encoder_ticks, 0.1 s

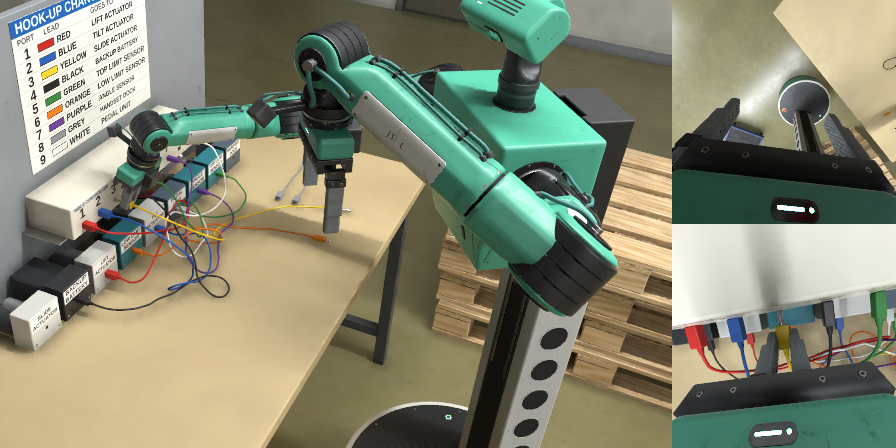R joints 60 37 -52 73 45 -89 61, 761 -377 981, 28 -19 -94, -60 -80 -1, 15. L joints 131 52 -94 95 119 -115 49, 505 319 1404, 0 0 -100, 0 -100 0, 110. Torso joints 717. Base. Camera 753 1182 1968, -25 -79 -56, -96 25 8
2736,2473,1454,2880,2560,1030,2741,15,3536,2644,982,3130,3402,735,2601,110,717,0,0,2048

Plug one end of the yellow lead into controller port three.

2745,2464,1453,2848,2556,1041,2724,0,3535,2643,982,3128,3402,735,2601,110,717,0,0,2048
